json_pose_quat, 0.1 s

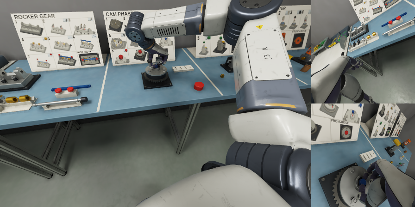R 596 -327 76, 0 1 -100, 17 -99 -1, 6, tips 17 32 106, 18 61 108, 6 45 65, -10 42 58, -22 41 52. L 399 400 164, 0 0 -100, -100 0 0, 96, tips 15 12 123, 21 -106 124, 4 -106 125, -13 -107 122, -28 -104 102. Base. Head -31 46. Camera 119 -41 384, 60 -35 -72, -51 -86 0
{"right": {"position": [0.596, -0.327, 0.076], "rotation": [0.003, -0.996, -0.086, 0.000], "gripper": 0.006, "thumb": [0.017, 0.032, 0.106], "index": [0.018, 0.061, 0.108], "middle": [0.006, 0.045, 0.065], "ring": [-0.010, 0.042, 0.058], "little": [-0.022, 0.041, 0.052]}, "left": {"position": [0.399, 0.400, 0.164], "rotation": [0.000, 0.707, -0.707, 0.000], "gripper": 0.096, "thumb": [0.015, 0.012, 0.123], "index": [0.021, -0.106, 0.124], "middle": [0.004, -0.106, 0.125], "ring": [-0.013, -0.107, 0.122], "little": [-0.028, -0.104, 0.102]}, "base": [0.000, 0.000, 0.000], "head": [-0.532, 0.801]}

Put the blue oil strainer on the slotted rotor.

{"right": {"thumb": [0.017, 0.031, 0.107], "index": [0.018, 0.062, 0.108], "little": [-0.021, 0.041, 0.052]}, "left": {"position": [0.400, 0.400, 0.164]}}
